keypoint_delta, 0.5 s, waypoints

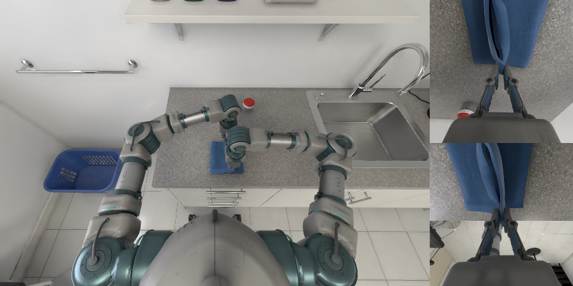R 74 689 285, -1 100 0, 100 1 3, 7. L 53 687 416, 0 100 0, -100 0 -2, 8. Base. Head 0 60. Camera 1673, 0 87 50, 100 0 0

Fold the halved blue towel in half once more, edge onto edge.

R523534500504501500495500499 L521534500505499501496499501 B500500500 E500499
